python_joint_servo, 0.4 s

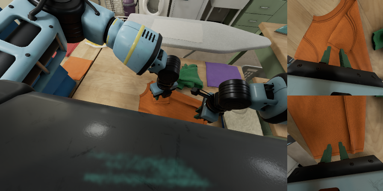R joints 120 53 -118 134 76 -71 8, 347 -221 859, 0 0 -100, 96 -27 0, 23. L joints 125 3 -118 101 96 -62 127, 403 -28 862, 0 0 -100, 56 -83 0, 28. Torso joints 430. Base. Head 11 63. Camera 163 13 1319, 45 9 -89, 20 -98 0
right.servo_j([2.096, 0.934, -2.057, 2.339, 1.326, -1.236, 0.135])
right.gripper.move(0.023)
left.servo_j([2.180, 0.061, -2.054, 1.762, 1.680, -1.076, 2.218])
left.gripper.move(0.028)
torso.move(0.430)
base.move(0.000, 0.000, 0.000)
head.move(0.201, 1.098)

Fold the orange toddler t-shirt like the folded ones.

right.servo_j([2.097, 0.967, -2.065, 2.412, 1.301, -1.253, 0.176])
left.servo_j([2.195, 0.077, -2.051, 1.824, 1.667, -1.072, 1.985])
torso.move(0.431)
head.move(0.203, 1.098)
